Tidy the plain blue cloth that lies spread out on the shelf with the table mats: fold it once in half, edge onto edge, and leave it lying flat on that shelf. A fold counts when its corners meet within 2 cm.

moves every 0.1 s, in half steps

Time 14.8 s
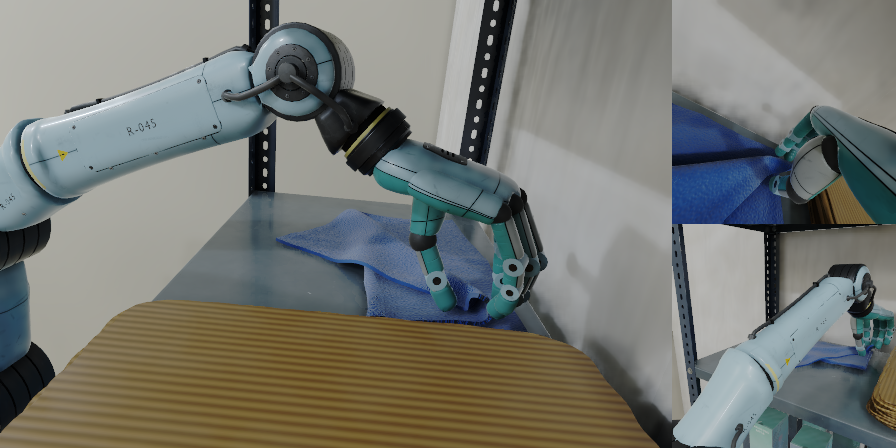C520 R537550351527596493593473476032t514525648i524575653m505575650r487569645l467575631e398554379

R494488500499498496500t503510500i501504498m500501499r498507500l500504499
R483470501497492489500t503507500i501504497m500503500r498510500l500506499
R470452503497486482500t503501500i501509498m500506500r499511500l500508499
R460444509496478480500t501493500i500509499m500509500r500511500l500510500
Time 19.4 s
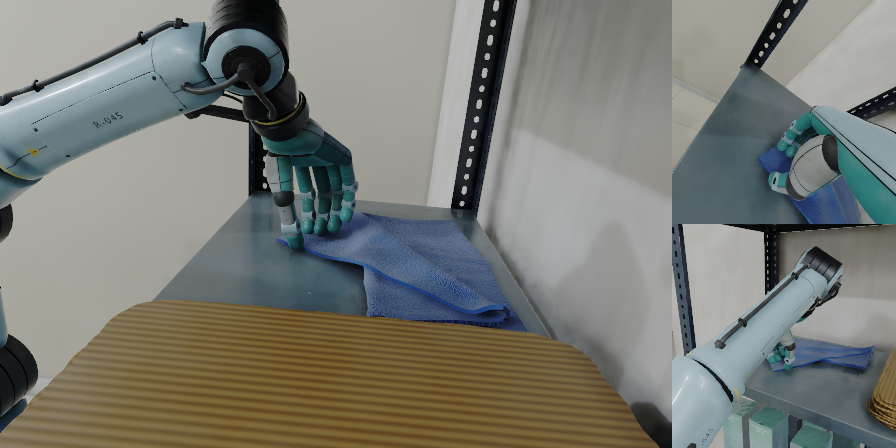C520 R492555397513599496535499594034t518531648i525584650m505582649r485583645l467586630e384553382

Rt500505500i500493500m500494500r500495500l500495500
Rt500505500m500494500r500495500l500495500
R505508497t500505500i500494500m500494500r500495500l500495500
R507508498t500505500i501494500m500494500r500495500l500494500
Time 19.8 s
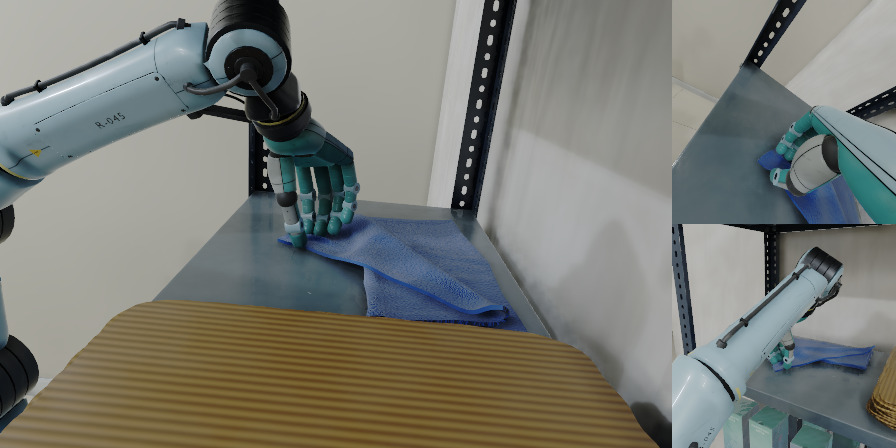C520 R492555397513599496535499594023t518536648i524577649m505576649r485577645l467580630e385553382

Rt500505500i501494500m500494500r500495500l500494500
R507508498t500505500i500494500m500494500r500495500l500494500
R507508498t500506500i500494500m500494500r500495500l500494500
Rt500506500i500494500m500494500r500495500l501494500
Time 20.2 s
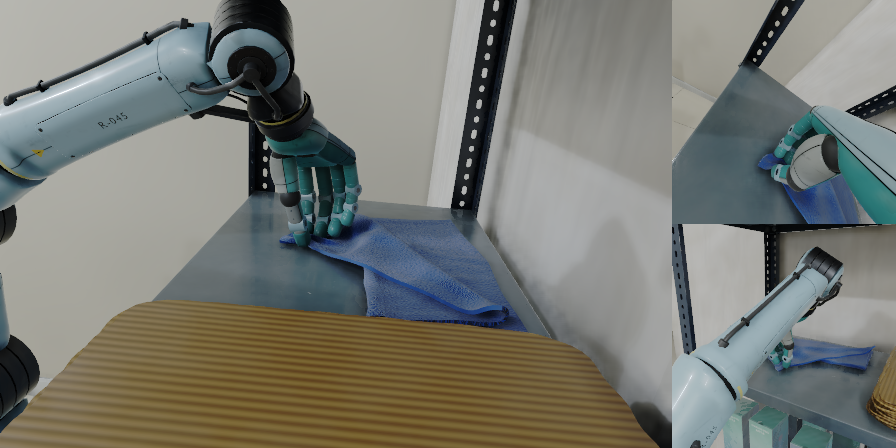C520 R493555397513599496535499594010t518541649i525570649m505569650r485571645l467573630e386553381

Rt500506499i500495500m500494499r500494500l501494500
Rt500507499i500494500m500493499r500494500l500494500
Rt500507499i500499499m500493499r500494500l500494500
Rt500503499i500500499m500493499r500494500l500494500
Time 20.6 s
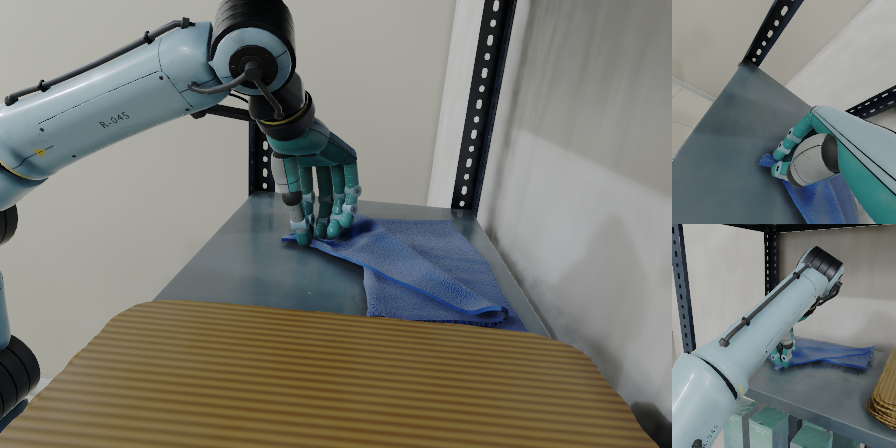C520 R493555397513599496535499594002t518544649i525565650m505563651r485563645l467564630e386553381

Rt500508497i500494498m500497498r500494500
R504506499t501514495i500490498m501495497
R506496508503506497500t501520493i499487496m501494496
R507486519507510492500t501521493
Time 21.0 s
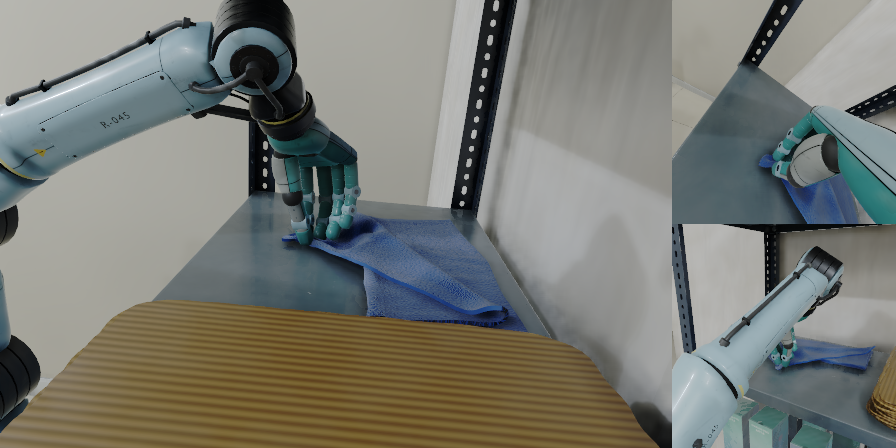C520 R494555397513599496535499594000t518546648i525563650m505562650r485557645l467560630e386553381

R505478531512516487500
R505474539515520486500t502513495
R505476545515522484500
R509480547516524482500i499491497
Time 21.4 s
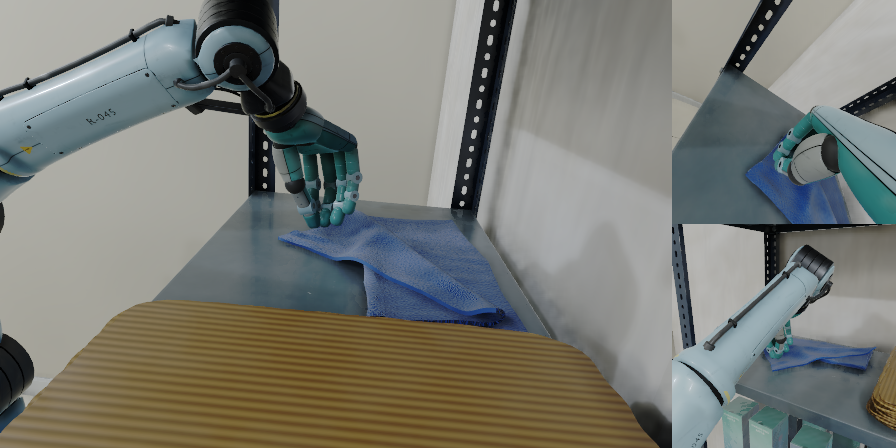C520 R495552402519598500543491590000t517553647i525562649m505559648r485557645l467560630e381553382

R516480545514524481500
R525478541514526483500
R539476535511528485500r500504500l500504500
R549474532510528486500
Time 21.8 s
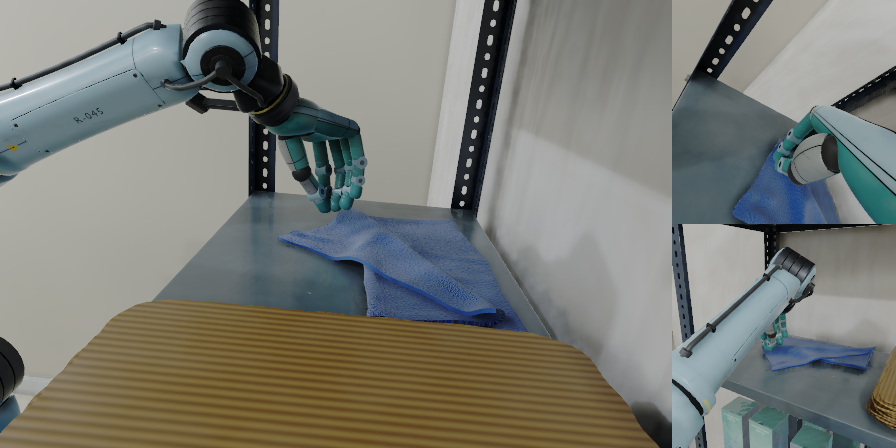C520 R499548410529595504555479581000t517553646i525562650m505559648r485558645l467561630e375553382

R549476525507526490500t502509497i499492497m500498499
R542480519505522491500t501500500i500497499m500501500
R528486513t501499500m499501500
Ri501498499
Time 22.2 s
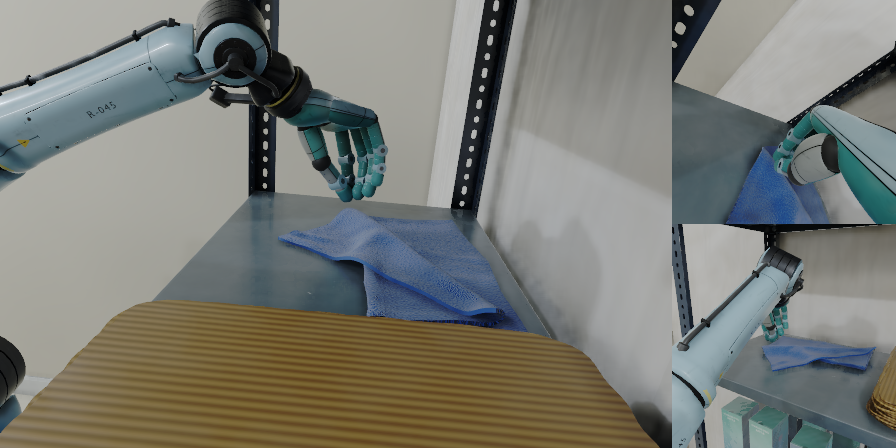C520 R507545413534594503564474572000t517551647i525562650m505560648r485561645l467564630e377553382

hold
hold
R500500500
Rm501500500
R497502495500496500500t500498500i500501500m500502501r500503500l500502500
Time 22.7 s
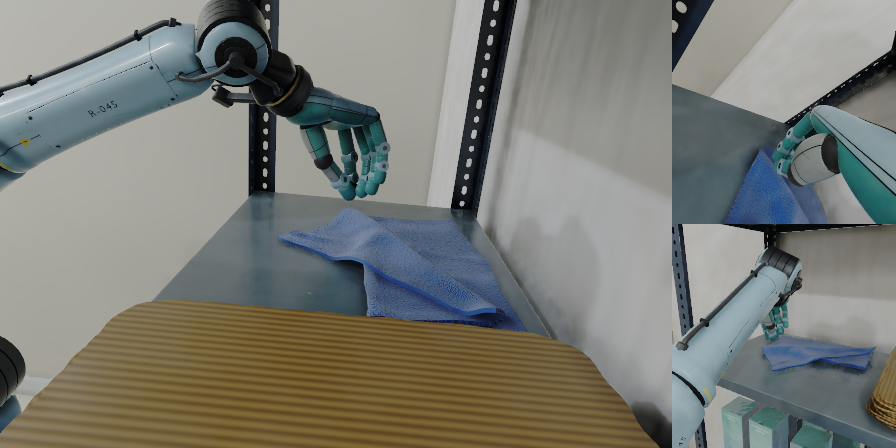C520 R507544414535594503565474572000t517550647i526562649m504560648r485561645l467564630e377553381

R490504486499490504500t500487501i501512501m500513501r500513501l499508501
R482506478496482505500t500475501i500521501m500520502r500519501l499520501
R475508471493474508500t500474501i499525500m501521500r501520500l499523500
R472508468493472508500t500483500m501514499r501512499l501517499
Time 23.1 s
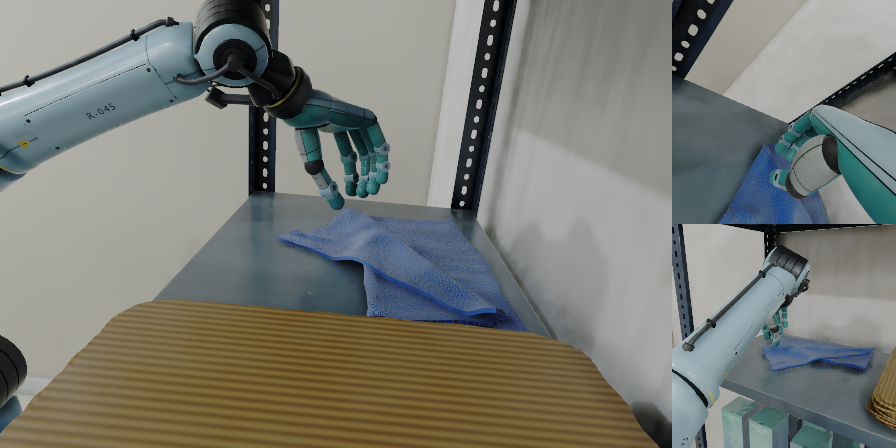C520 R505545411533594504559476577033t517529648i526581650m505579650r485579646l466582631e378553382

R473508466493470510500i499508499m500510499r500510499l502509499
R473508466493470510500l501504499
R473510466493470510500t501500500i500499500
R472510468493470510500i500499500
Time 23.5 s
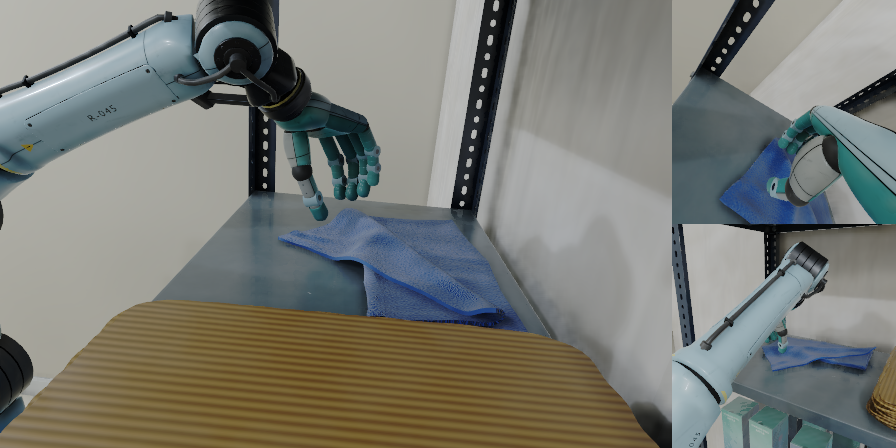C520 R500547406528596505546482587049t517522648i525589649m505589649r485589645l467591630e381553382

R472510468493470510500
R474510469493472510500
R477508472493474508500
R482506478494480506500
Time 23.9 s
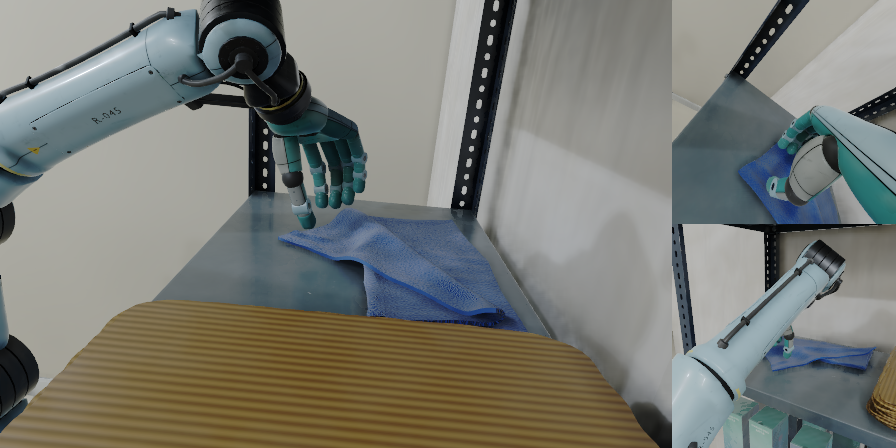C520 R495548401522597506532487594048t518522648i525588649m505589649r485589645l467592630e385553381

R489504488496488505500
hold
hold
hold
